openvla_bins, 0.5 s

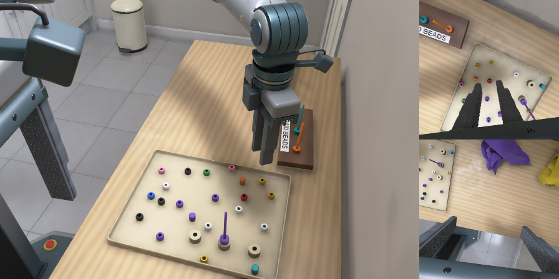R -162 95 319, 0 74 68, -18 66 -72, 128. L 104 24 725, 0 73 68, 30 65 -70, 29. Base. Camera 655, 0 -74 -68

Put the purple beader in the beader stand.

128 128 128 128 128 128 255 82 182 72 128 128 128 57 128 128 128
